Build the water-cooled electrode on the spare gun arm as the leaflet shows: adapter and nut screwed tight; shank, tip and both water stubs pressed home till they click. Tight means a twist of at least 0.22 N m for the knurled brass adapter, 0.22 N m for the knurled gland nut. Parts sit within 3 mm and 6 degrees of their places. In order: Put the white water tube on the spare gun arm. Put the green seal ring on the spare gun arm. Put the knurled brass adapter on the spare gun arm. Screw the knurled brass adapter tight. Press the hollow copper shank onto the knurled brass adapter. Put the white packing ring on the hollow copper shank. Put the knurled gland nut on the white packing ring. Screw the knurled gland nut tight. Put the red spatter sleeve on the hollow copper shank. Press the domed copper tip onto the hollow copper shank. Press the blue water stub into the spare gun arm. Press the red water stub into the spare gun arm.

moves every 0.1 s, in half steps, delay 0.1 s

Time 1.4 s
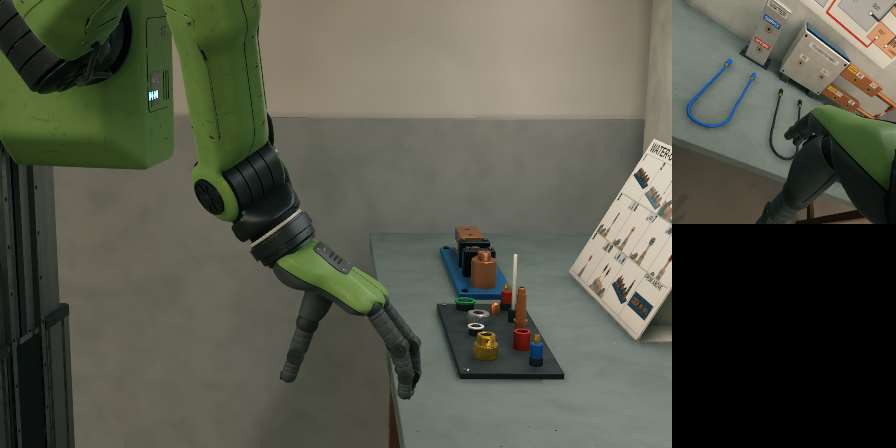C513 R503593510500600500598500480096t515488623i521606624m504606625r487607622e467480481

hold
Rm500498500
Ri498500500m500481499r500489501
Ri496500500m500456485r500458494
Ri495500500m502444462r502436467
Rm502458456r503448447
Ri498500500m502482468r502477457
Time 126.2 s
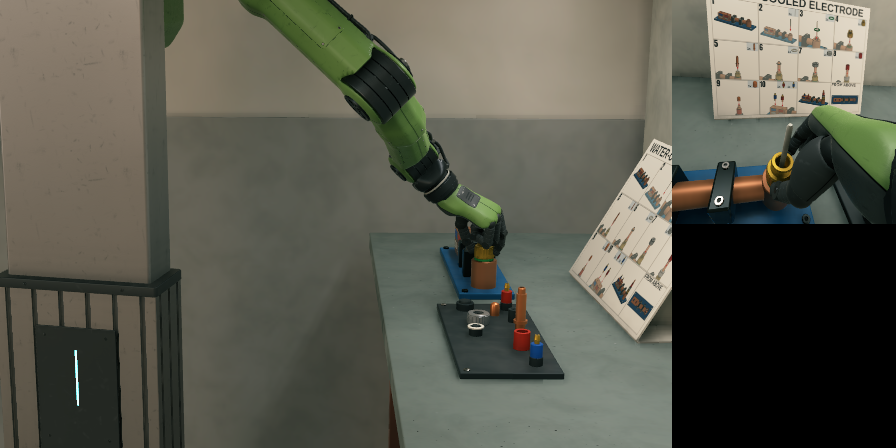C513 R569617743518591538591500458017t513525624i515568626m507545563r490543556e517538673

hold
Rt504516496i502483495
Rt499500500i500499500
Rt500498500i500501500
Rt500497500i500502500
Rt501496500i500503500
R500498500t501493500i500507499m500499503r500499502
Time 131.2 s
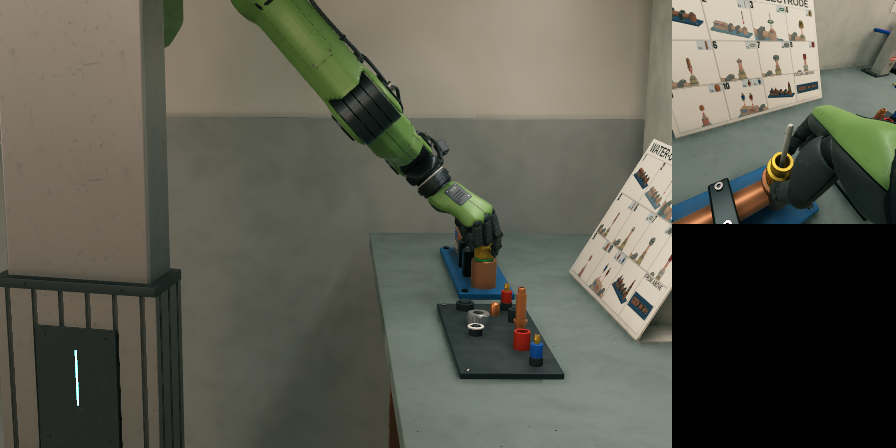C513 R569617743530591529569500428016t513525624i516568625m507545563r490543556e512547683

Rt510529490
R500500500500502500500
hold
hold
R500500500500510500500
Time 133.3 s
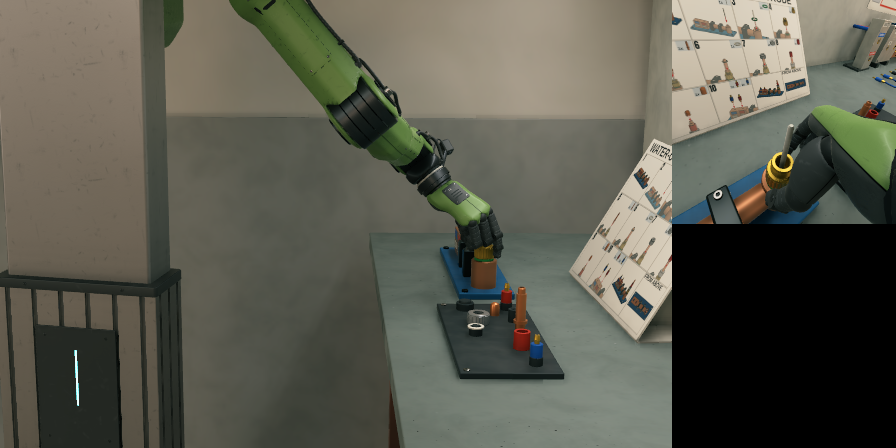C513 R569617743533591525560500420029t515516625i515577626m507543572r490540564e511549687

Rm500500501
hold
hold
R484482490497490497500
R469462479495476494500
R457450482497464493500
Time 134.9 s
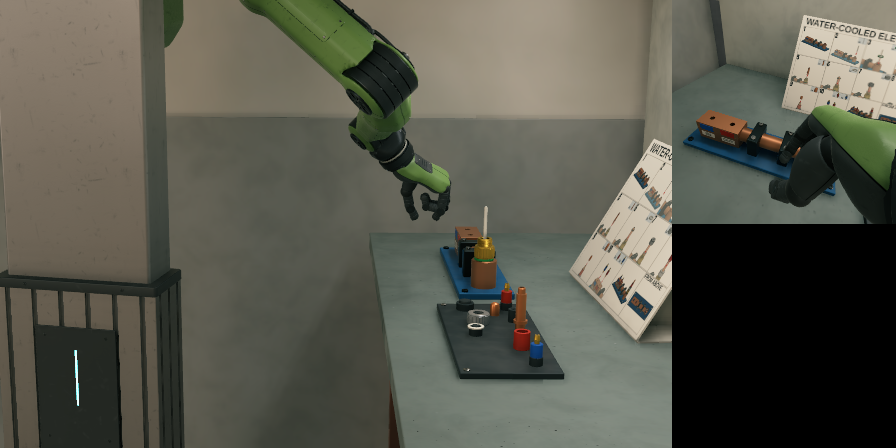C513 R543605760498592540600501503015t515525624i515568625m506543574r490540565e517535670

R468526536504462498500i500502500
R481520522504478498500
hold
hold
hold
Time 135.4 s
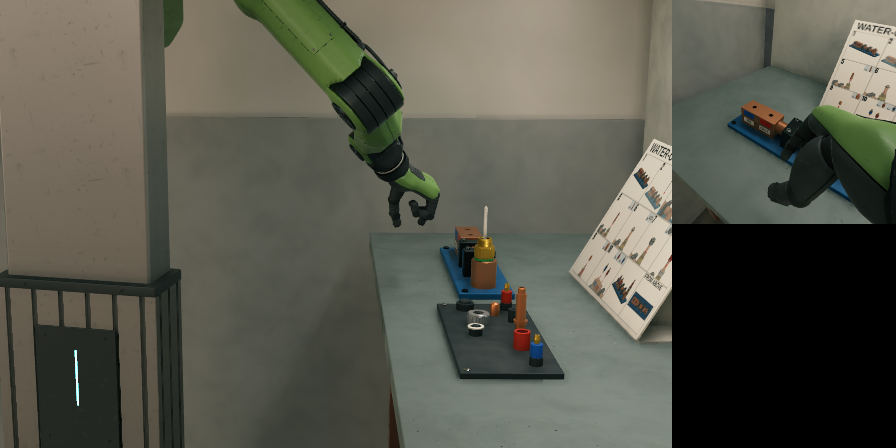C513 R537609767489591541597500526019t515523625i515571625m506543574r490540566e513541671

B500500497
B500500489
B500500477
B500500465
R501500497 B500500455
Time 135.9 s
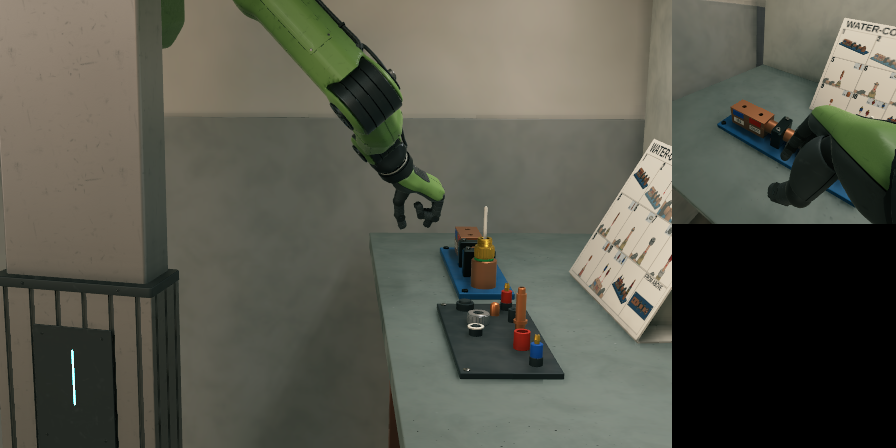C513 R539609763491591541597500522019t515523625i515571625m506543574r490540566e512541668

B500500446
R501498497 B500500437
R499498498 B501500431
B501500426
R500500500 B501500423
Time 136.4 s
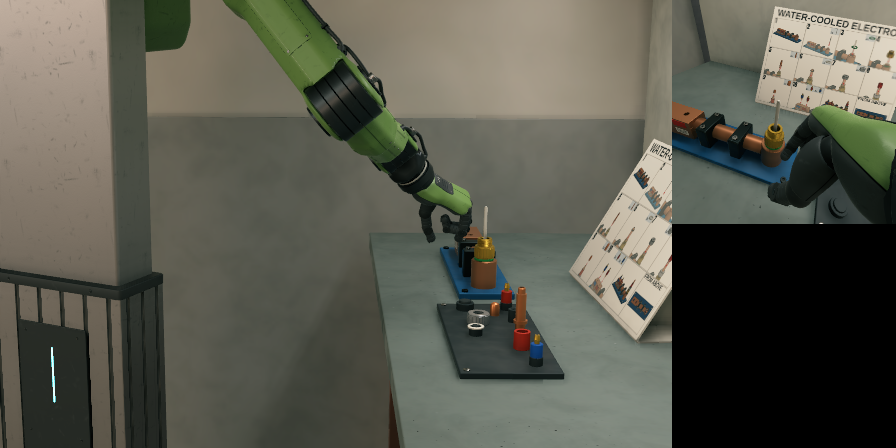C513 R550609734499591542600500501019t515523625i515571625m506543574r490540566e504541647

B500500421
B501500423
B501500425
B501500429
B501500436
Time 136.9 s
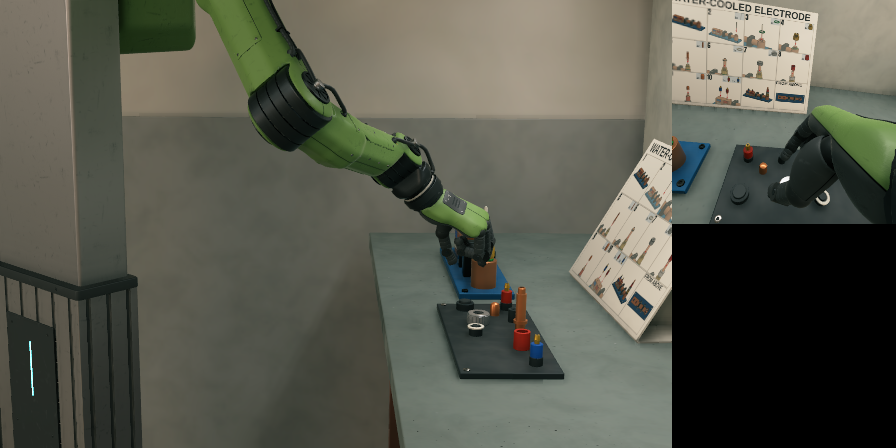C513 R555609689513591540595500470019t515523625i515571625m506543574r490540566e486541623

B501500444
B501500453
R499500503 B501500463
B500500475
R502500504 B500500487
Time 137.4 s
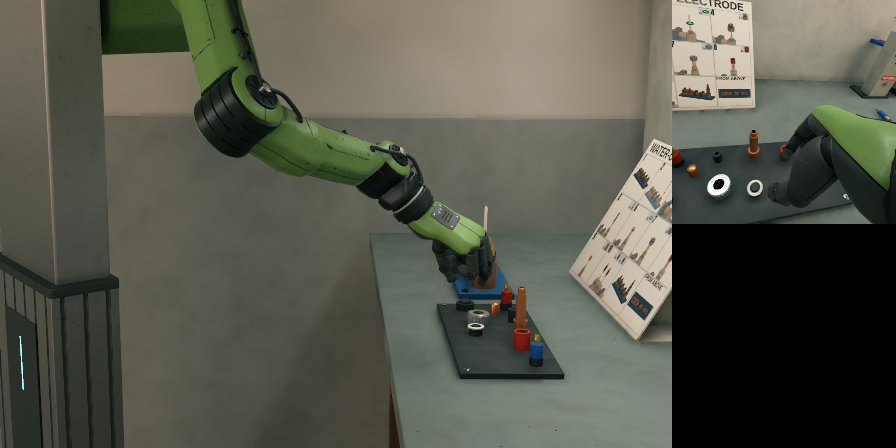C513 R551609664520591537588500453019t515523625i515571625m506543574r490540566e469541610

R502500504
hold
hold
hold
hold
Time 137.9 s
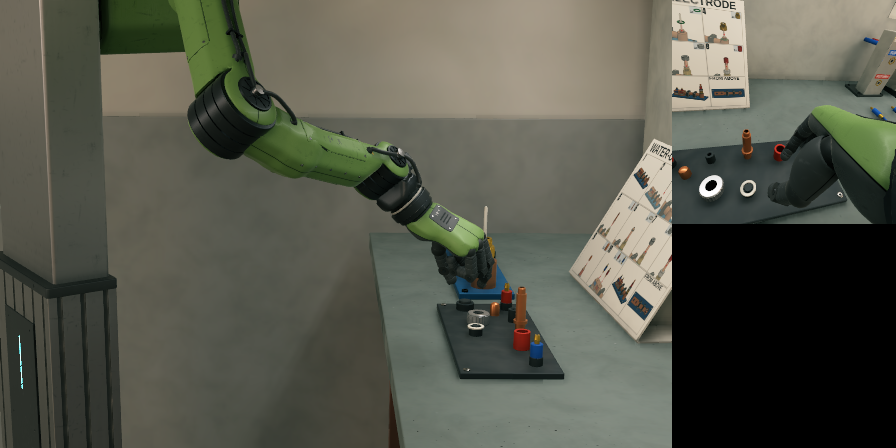C513 R551609662520591537588500452019t515523625i515571625m506543574r490540566e467541609

R522508505500508500500
R548516514499514498500
R566522521500516500500
R570522519500514500500
R559518515500510500500
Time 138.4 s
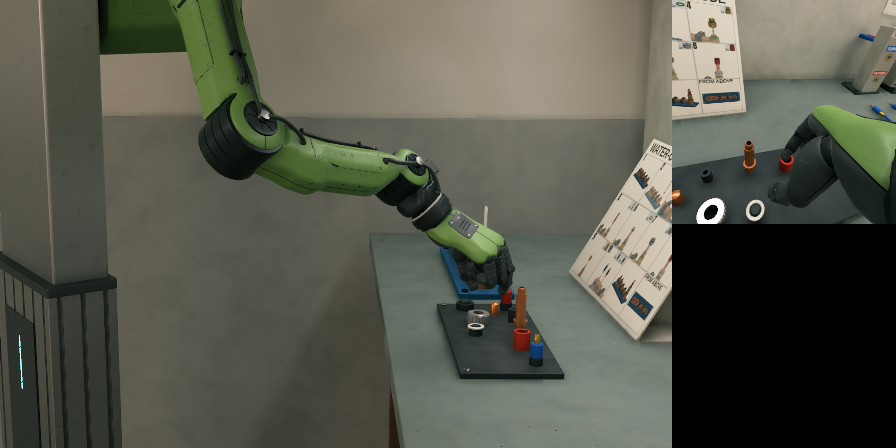C513 R562613665524591535583500444019t515523625i515571625m506543574r490540566e470550618

R541512508500508500500
R521504502
hold
R502498499
hold
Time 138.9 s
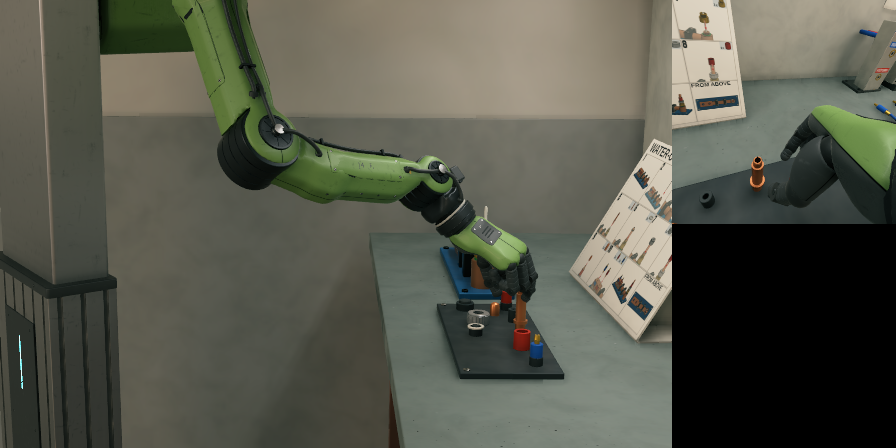C513 R569616666525591534580500440019t515523625i515571625m506543574r490540566e475555628

R501500502
R506510508500496500500
R513518514500494500500
R517522519500494500500
R519520522500494500500t501504500i500497500
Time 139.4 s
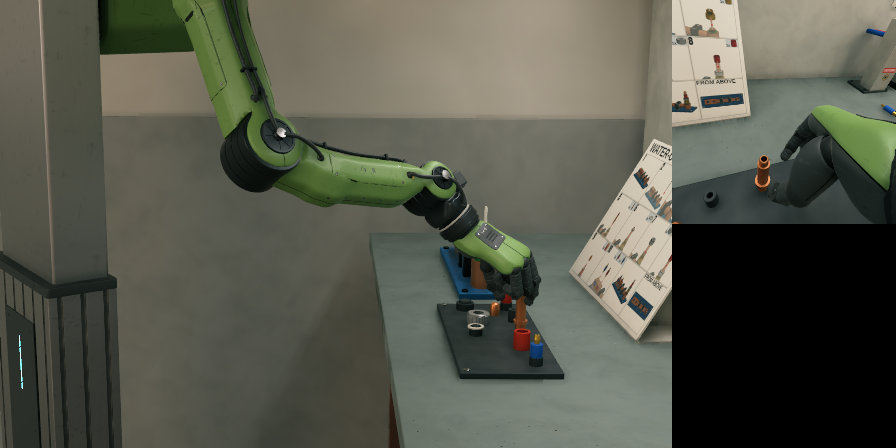C513 R571618668524591535582500443019t515523625i515571625m506543574r490540566e475556630

R516514521500494500500i500496500
R511506515t501502500i499500500
R503502507t500506499i500496499m500500499r500500499
Rt500501500i500498500m500501500r500500501
Rt500504499i501496499r500500499
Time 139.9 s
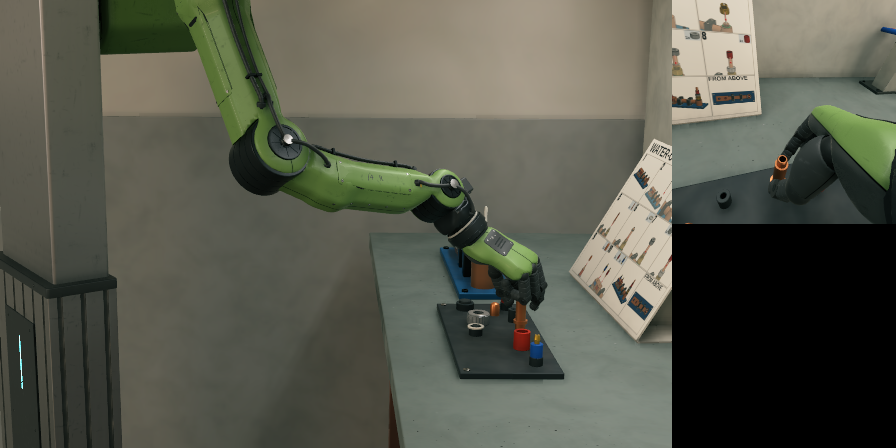C513 R574621673523591535584500445012t515528624i515567625m506543574r490540566e478559636

Rt500501500i500499500m500500501r500500501
Rt500503500i500497500
hold
Rt500503500
Rt500503500i500497500
Rt500503500i500497500
R501500502t499503500i500497500
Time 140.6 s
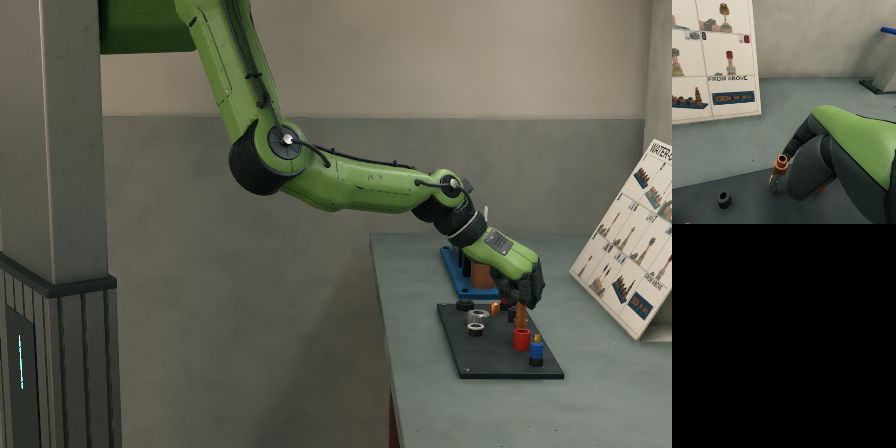C513 R574621672523591535584500445005t516533624i516563625m506543574r490540566e478559636

Rt499504500i500496500
Rt500501500i500499500
Rt501505498i501495498m500500498r500500498
Rt501510497i501491497m500500497r500500497
Rt501510497m500500497
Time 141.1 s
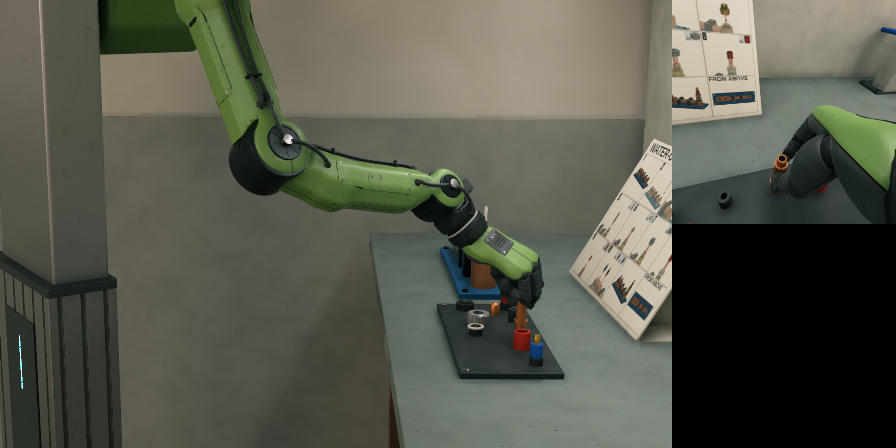C513 R574621673523591535584500445003t515534624i516561625m506544573r490540565e478559636

R500500500i501491497m500500497r500500497
Rm500500497r500500497
Rm500500497
Rt501510497m500500497r500500497
hold
R500496500m500500497r500501497
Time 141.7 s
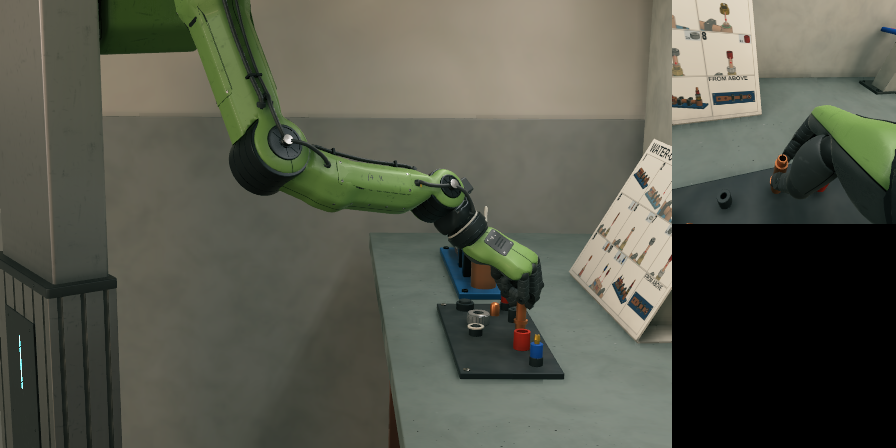C513 R574621673523591535584500445002t515535624i516560625m506544568r490540561e478559636

R500488500499498498500
R500478500499500498500m500500497r500501498
R498472501500504500500
R497462508500506500500m500501498r500501498
R497454517500504500500
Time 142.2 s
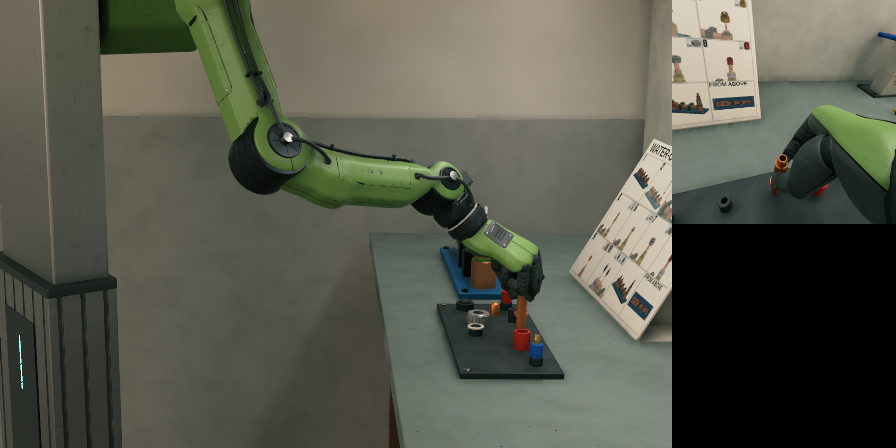C513 R574617672524591535583499445002t515535624i516560625m507544565r490542557e478558634

R497450537500500500500
R494454564500492500500
R492456585500484500500
R491458592500482500500
R492458594500480500500
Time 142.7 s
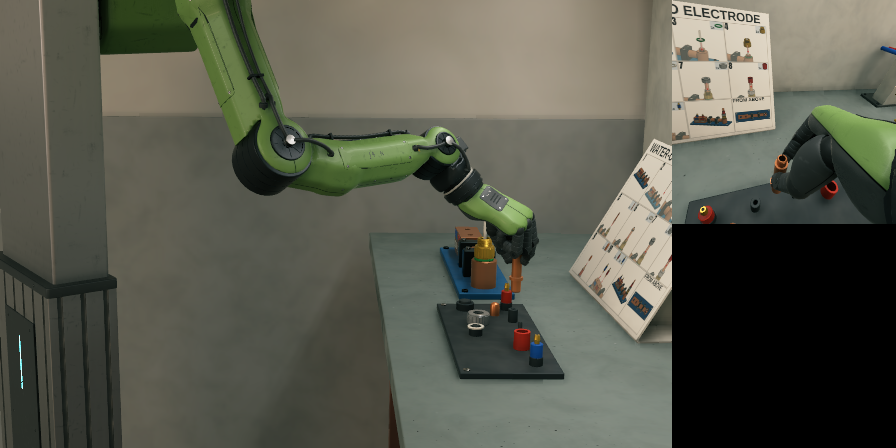C513 R573605685523591536585499448003t515535624i516560625m507545564r490542556e479559639

R492458594500480500500
R491456592500480500500
R491456592500478500500
R492456594500478500500
R492458594500478500500
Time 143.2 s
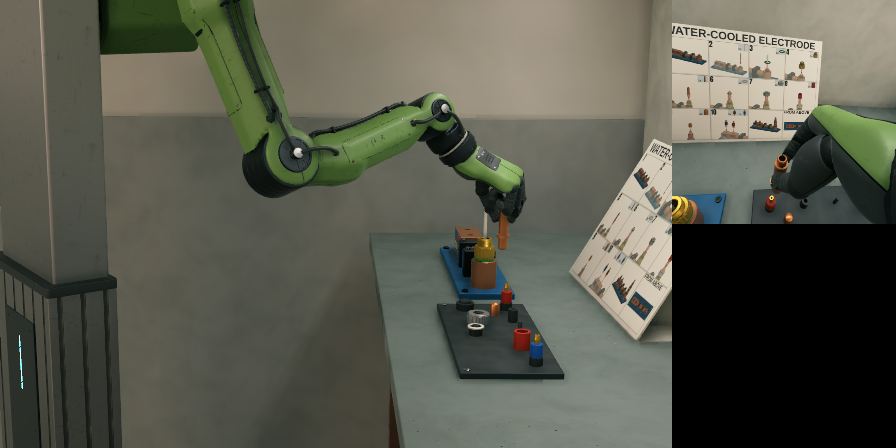C513 R571593710516591539594499465003t515535624i516560625m507545564r490542556e481564656

R490458590500478500500
R491462583500480500500
R493468571502482499500
R494474555502486499500
R496484535500492500500
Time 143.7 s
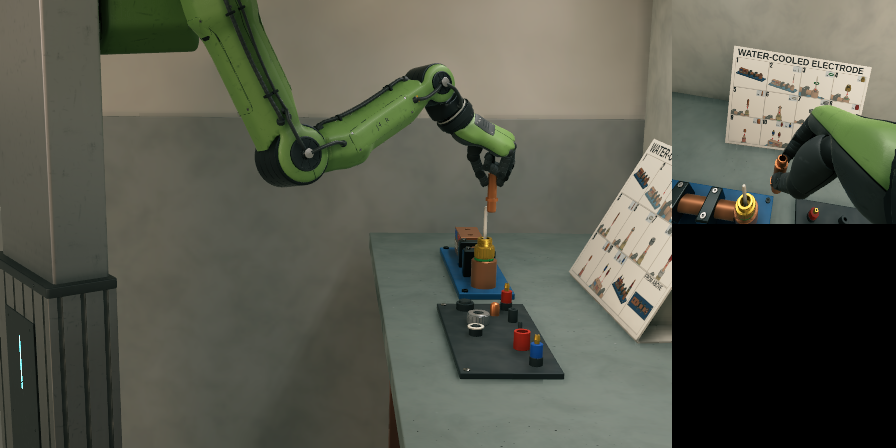C513 R569583732508591541599499484003t515535624i516560625m507545564r490542556e484564674

R497492517
hold
R500498500500500500500
hold
R499502507
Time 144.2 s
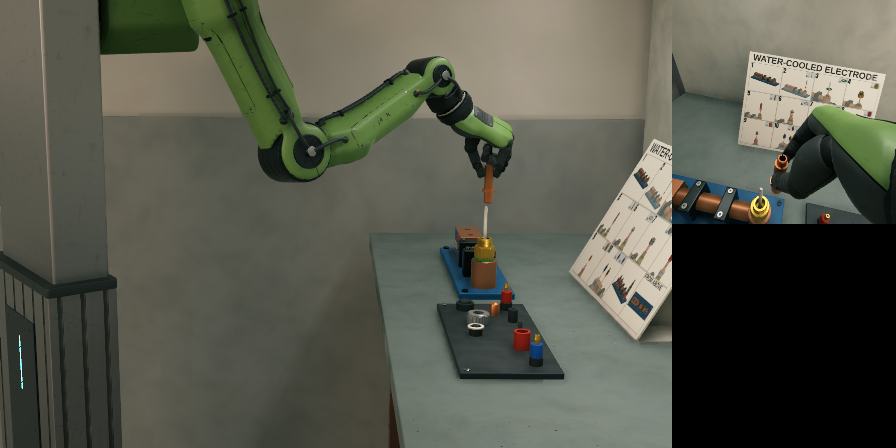C513 R569580737506591542599499488003t515535624i516560625m507545564r490542556e485564678

R500506520503498501500
R499506527503496501500
R498506525503496501500
R498504516500496500500
hold
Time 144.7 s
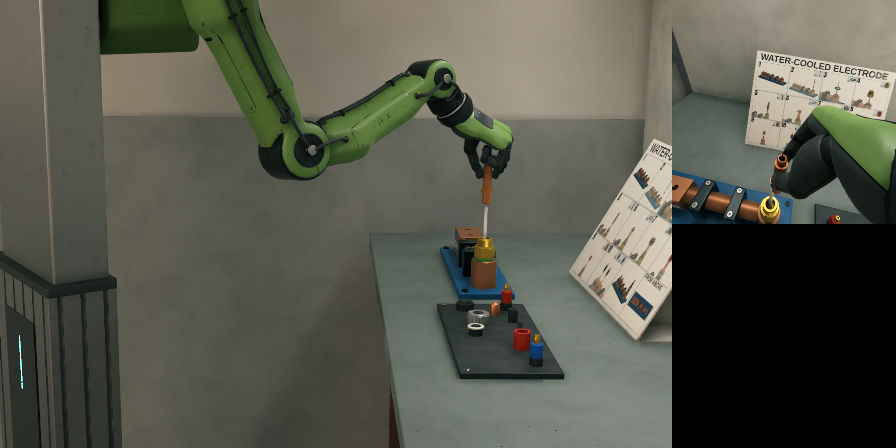C513 R569582741504590543599500490003t515535624i516560625m507545564r490542556e485563682

R501500502
hold
hold
R498498501
hold
R498500501
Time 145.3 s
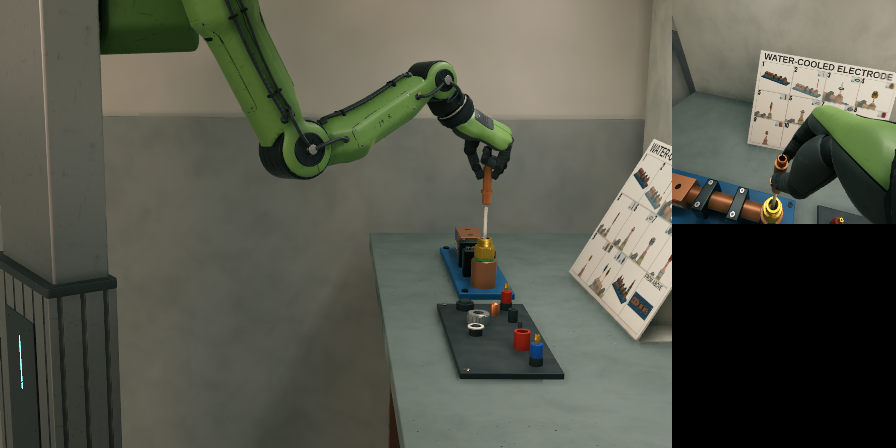C513 R569582742504590543600500491003t515535624i516560625m507545564r490542556e485563682

R498502501
R499506503
R501508502
R500508500500500500500
R499508498
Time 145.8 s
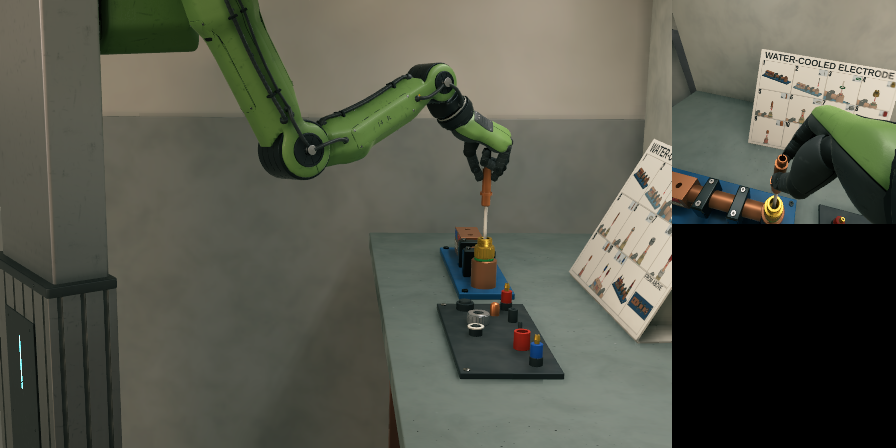C513 R569583743504590543600500491003t515535624i516560625m507545564r490542556e485563683

R499506498
hold
R498500501
hold
hold
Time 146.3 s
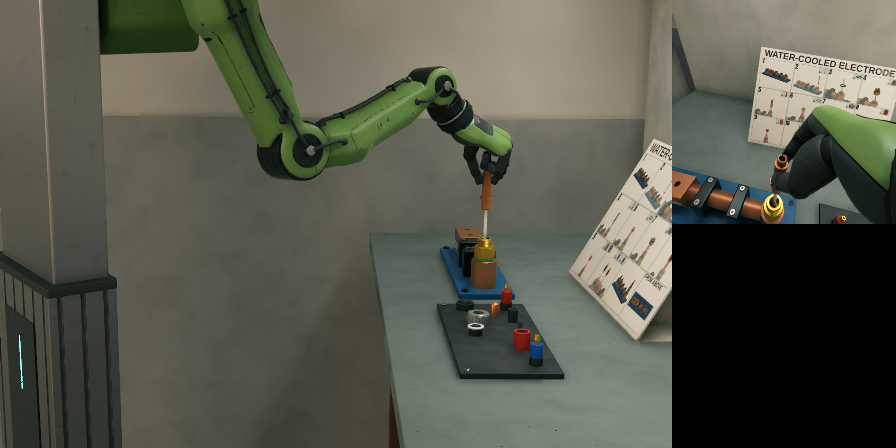C513 R569585742504590543600500491003t515535624i516560625m507545564r490542556e484564682

hold
R500516500
R500532500
R500542500
R500542500502500499500
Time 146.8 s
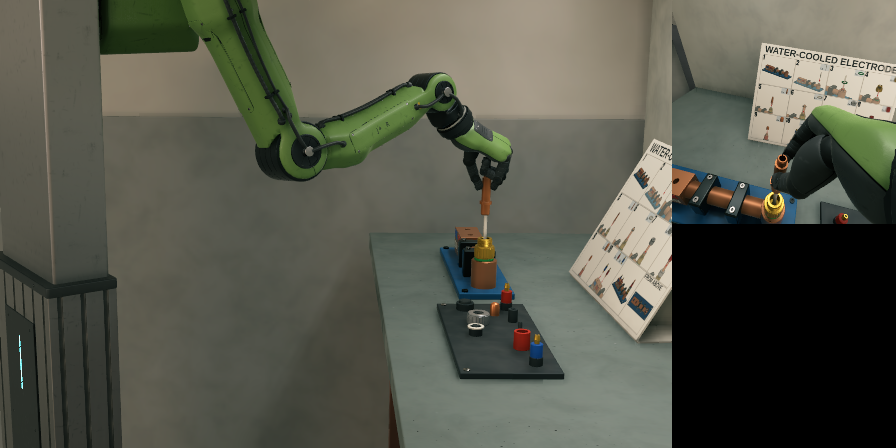C513 R569587742503590543600500491003t515535624i516560625m507545564r490542556e484564682

R499536498
R499526498
R499514498
R500504500
hold
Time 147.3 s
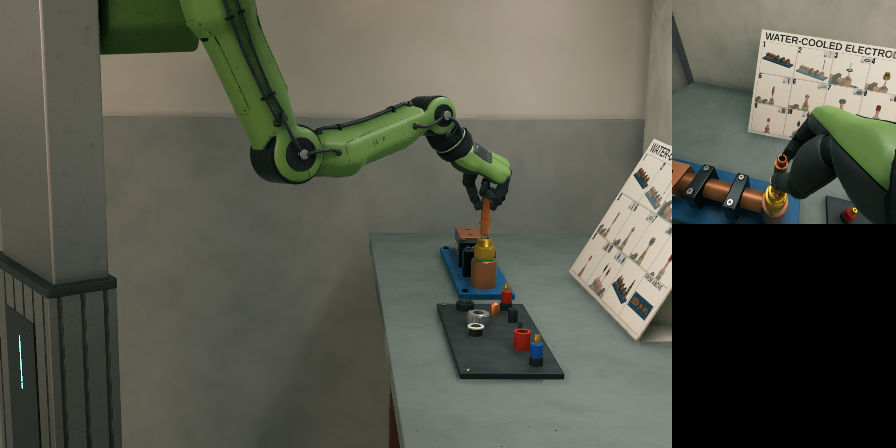C513 R569597742504590544600500492003t515535624i516560625m507545564r490542556e482565681

hold
R502500499
R502502499
R502506499
R500508500
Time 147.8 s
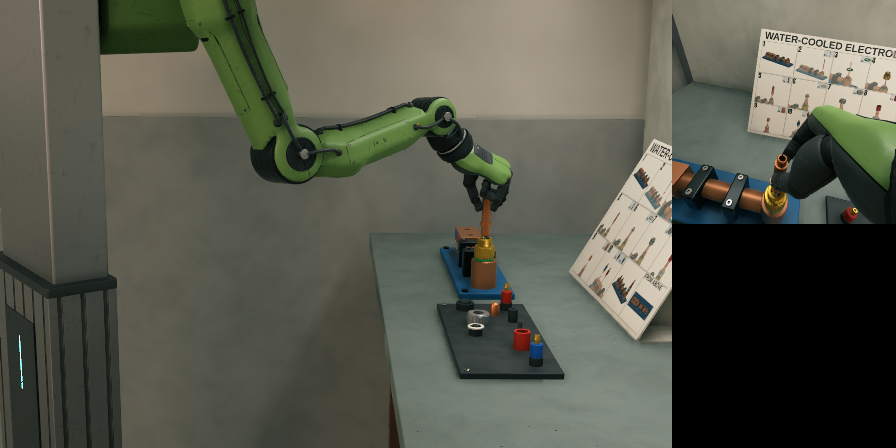C513 R569597742504590544600500492003t515535624i516560625m507545564r490542556e482565681

R500508500500498500500
R498510501
hold
R500502500500500500500
hold
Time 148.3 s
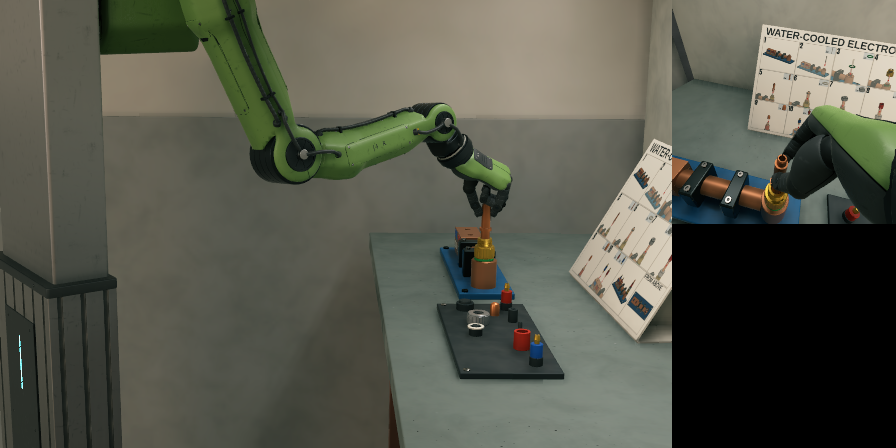C513 R569599742503590544600500492003t515535624i516560625m507545564r490542556e482565681

hold
R499506498t502513496i502489497
R499512498t503523491i504480492r500500501
R500512500t504529487i505474488
R500510500i504473487r500501500
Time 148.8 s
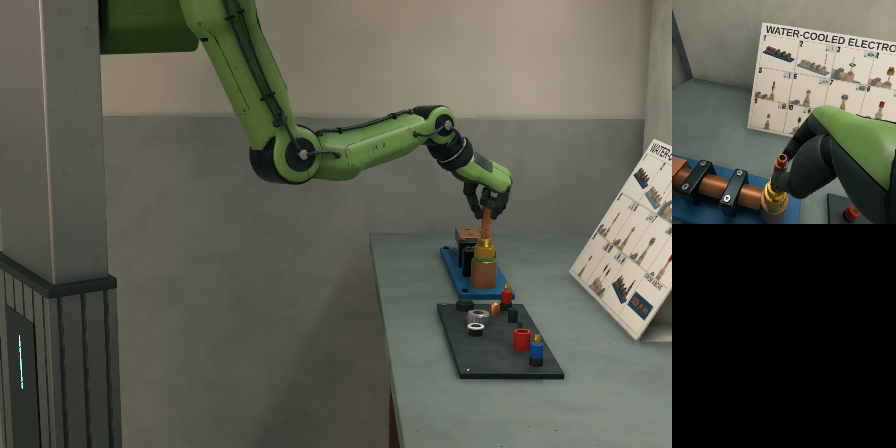C513 R569601742503590544600500492002t516536624i516560625m507545564r490542556e482565681

R498512501i504472487
R498516501t503528487m500500499
R500516500
R499520498498498501500
R499524498
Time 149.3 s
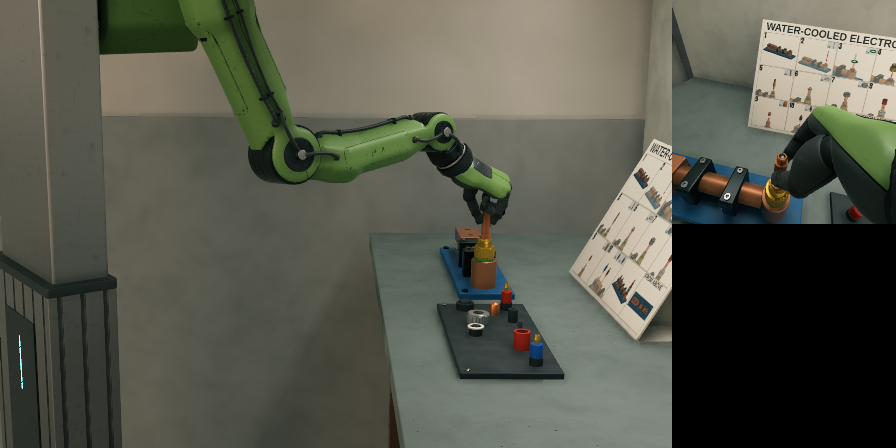C513 R569603742504590544600499492001t516537624i516560625m507545563r490543556e481565681

R501528497
hold
R502522499
R502512499
R502500499
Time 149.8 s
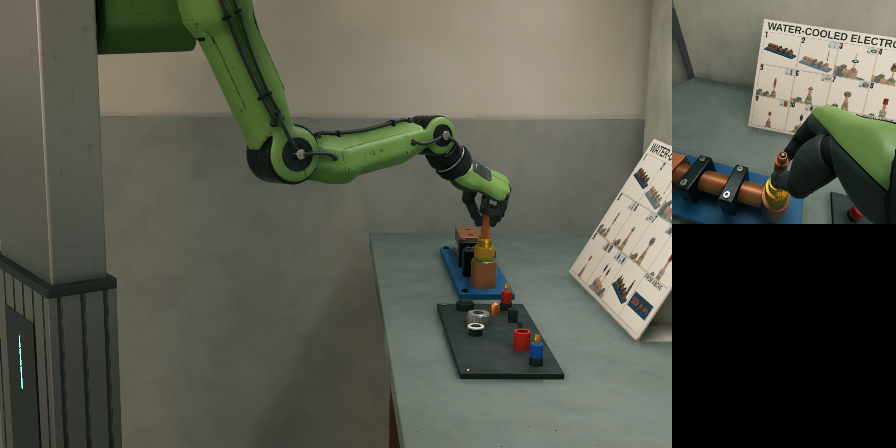C513 R569604742504590544600498493001t517536624i516559625m507545563r490543556e481565681

R502492499499502503500
R502488499
R502486499
hold
hold
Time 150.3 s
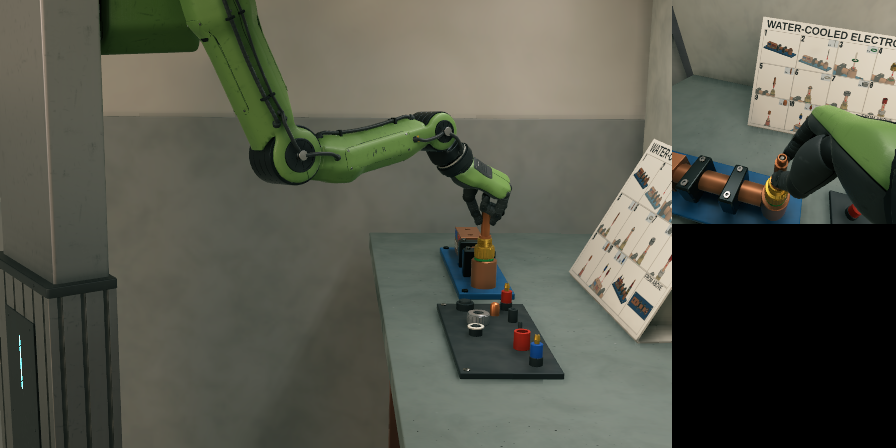C513 R569603742503590543600501492001t516536624i516559625m507545563r490543556e481565681

R502494499t501515495i502486495
R500496500t500501500i500500501
R500496500t500499500i500502500
Rt500498500i500503500
Rt500497499i500503499
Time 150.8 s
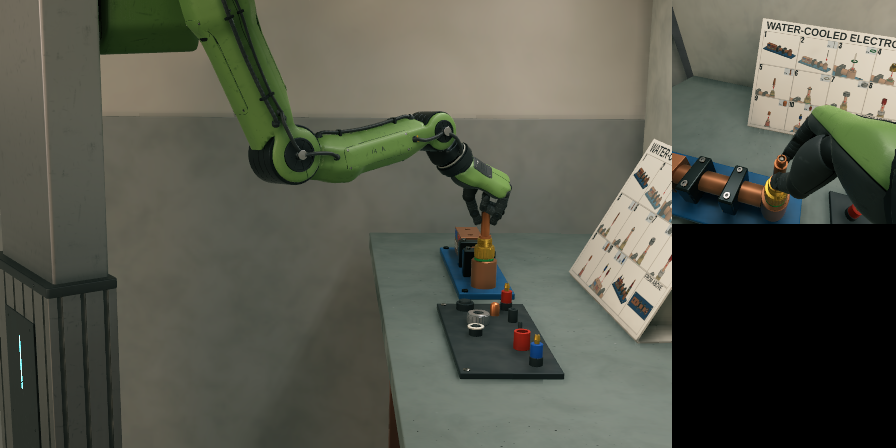C513 R569603742503590544600500492005t516533625i516561625m507545563r490543556e481565681

Rt500491499i499508500m500500502r500499502
Rt500489499i499508500m500497504r500498506
Rt500492500m500499507r500497507
R500502500m500500506r500498506
Rm500500506r500499504
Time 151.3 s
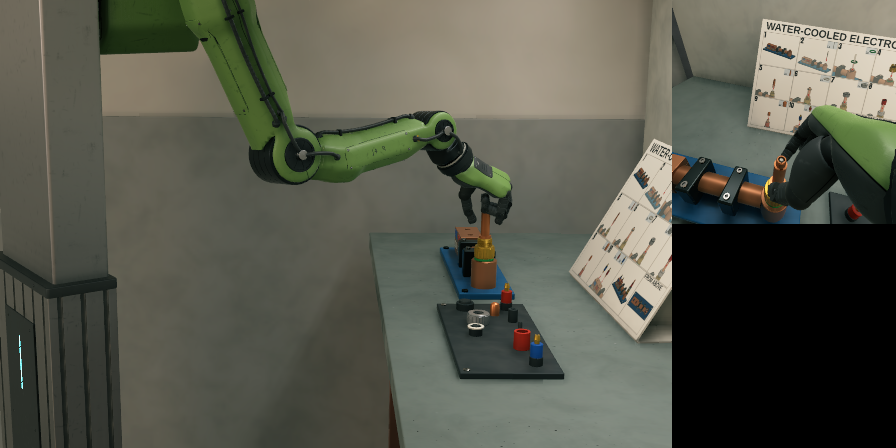C513 R569603742503590544600500492019t515523624i515570625m507543568r490541562e481565681

Rm500500502r500500503
Rm500500502
Rm500500502
hold
R497494488m499500502
R496484467497504499500
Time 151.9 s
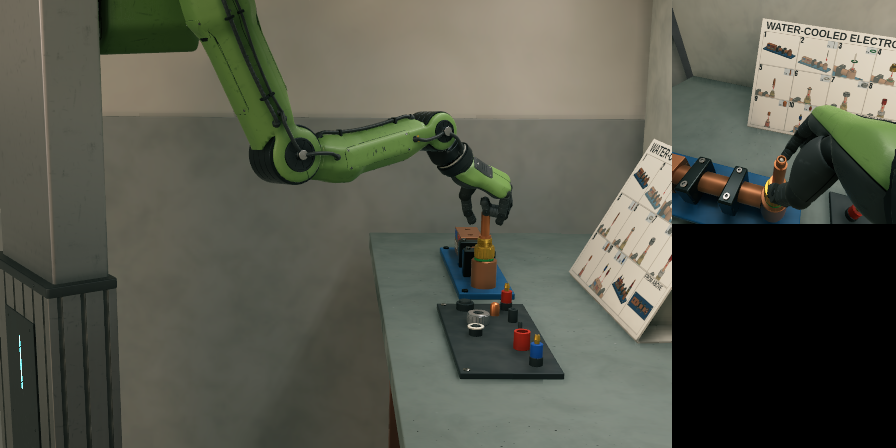C513 R569603742503590544600500492019t515522624i515571625m507543573r490540566e482565681

R494486443496510502500
R488500424498514501500m500501501
R483514413500518500500t500497500i500504500
R481522410500518500500
R481526410500516500500
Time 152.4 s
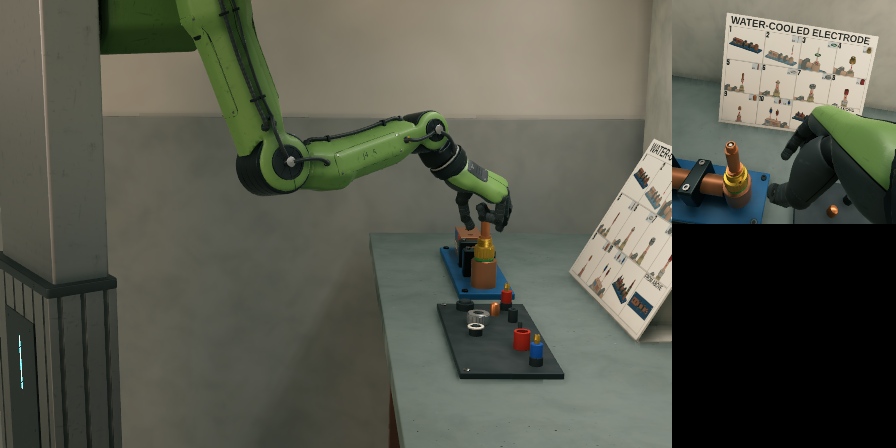C513 R567602726508591542598500482021t515522624i515572625m506543574r490540566e477567668

R481528410500516500500
R482528407500516500500
R482526407500516500500
R481526410500514500500
R481528410498514501500
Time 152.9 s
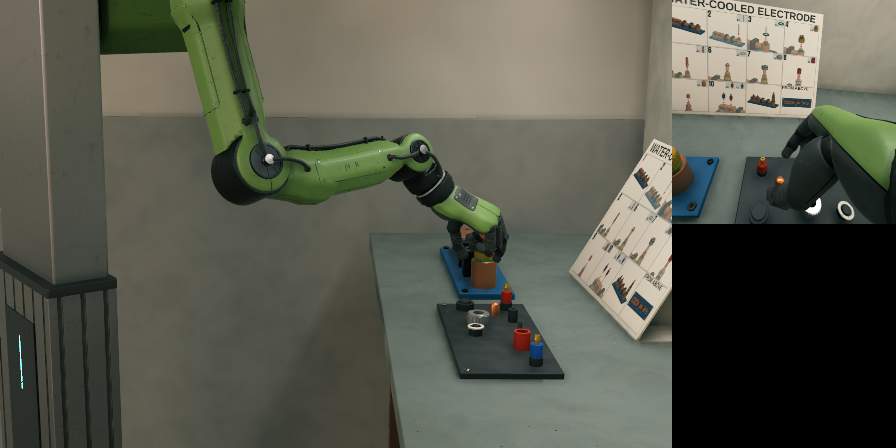C513 R561609701514591540595500467025t515519624i515575625m506544575r490540566e470565646

R483528409498512501500
R483526409500510500500
R482526412500508500500
R485524417500506500500
R487520431500504500500
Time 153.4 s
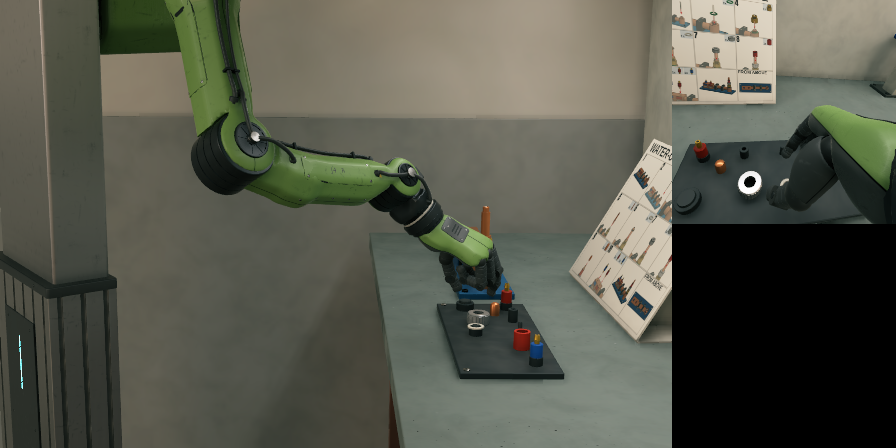C513 R556617675518591538590500457025t515519624i515575625m506544575r490540566e466557626

R490516449
R494510468
hold
hold
hold
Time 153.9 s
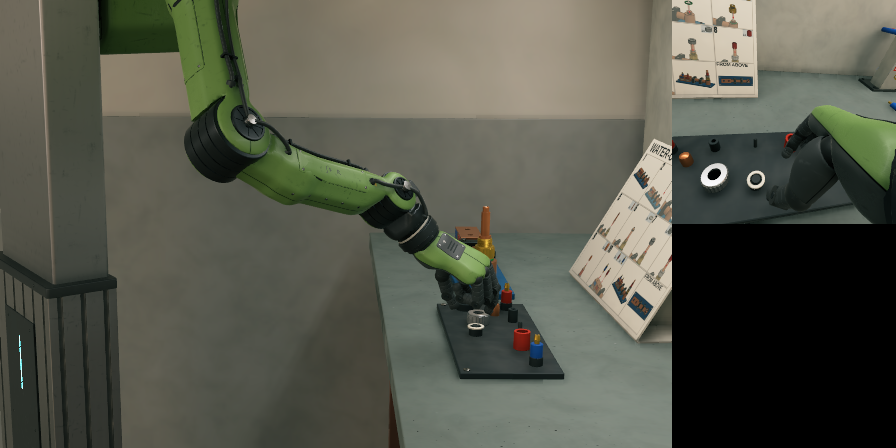C513 R554620665518591538590500456025t515519624i515575625m506544575r490540566e465551618

R500500500
R501502502
R507508516
R514516535500498500500
R513530538500494500500
R511538530500494500500t500504500i500496500
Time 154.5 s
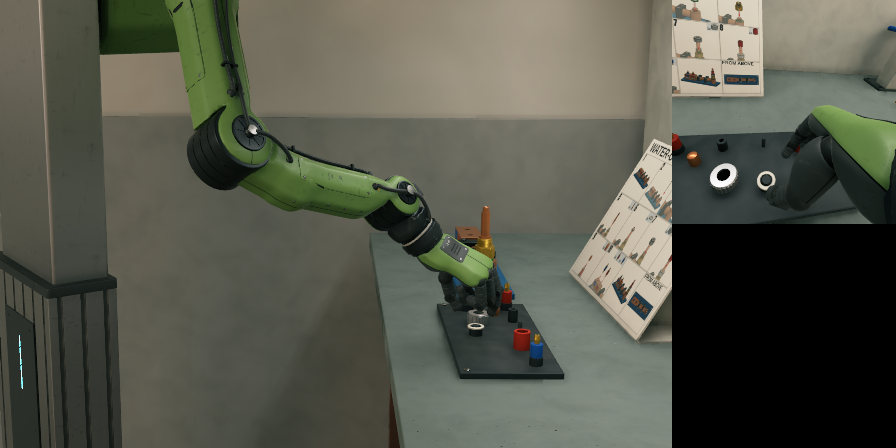C513 R556623670518591539591500457025t515519624i515575625m506544575r490540566e465554622

R505536515500494500500t500505500
R502528504i500495500
R499516498t500503500i500495500
Rt500503500
Ri500495500
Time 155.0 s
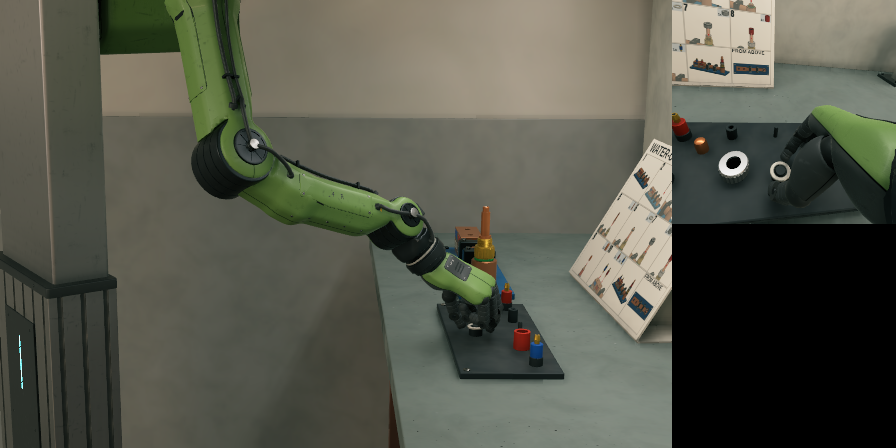C513 R557630673517591539592500461017t515524624i515570625m506544575r490540566e466559630

Rt500503500i500495500
Rt500503500i500495500
Ri500495500
Ri500497499
R500498500t500506499i501493498m500500498r500500498
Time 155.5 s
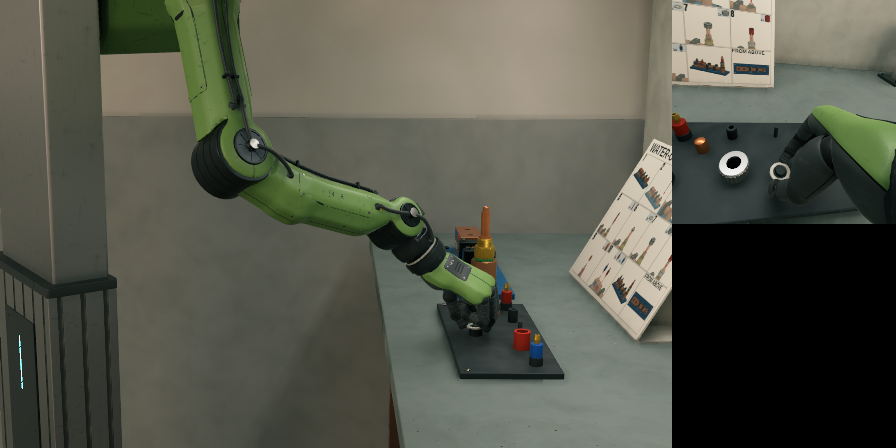C513 R556630673517591539592500461012t516527624i515564626m506544575r490540566e466559630

R500492500t501512497i502489496m500500497r500500497
R501482502m500500497
R502468510500502500500t501513497i502489497m500500497r500500497
R504454524500504500500t500505499i501495499m500500497r500500497
R508452551498500501500m500500497
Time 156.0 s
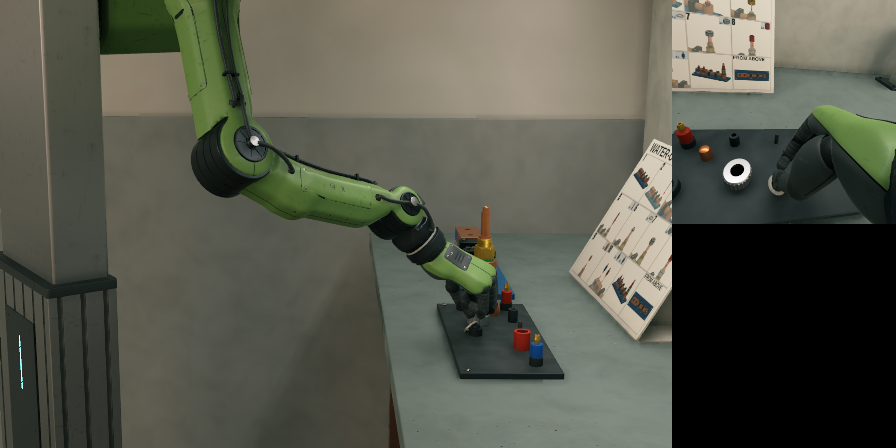C513 R557626673517591539592500460000t516538622i517553622m506544571r490540563e466558629

R513454578500496500500t498496503i498505503m500500504r500500505
R516458589500494500500t499497502
R515458592500492500500t499499502i499503503
R515456592500488500500t500503501i500498501
R515456592500488500500t500504500i501495500
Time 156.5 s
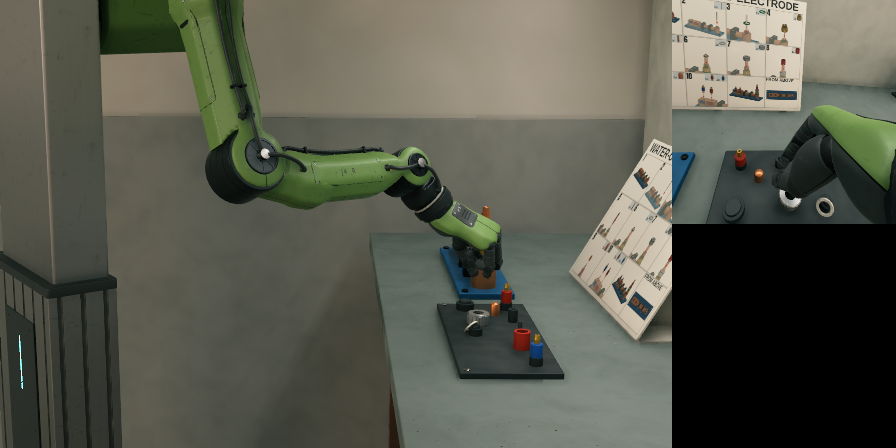C513 R561613695515591539593500464000t515536624i516557626m506544574r490540566e469563640

R515456592500486500500t500505500i501494499
R515456592500486500500t500502499i500497499
R515456592500484500500t501506498i501494498m500500499r500500499
R515458592500484500500t501511496i502489496m500500497r500500497
R514460586500484500500t501509497i502491497
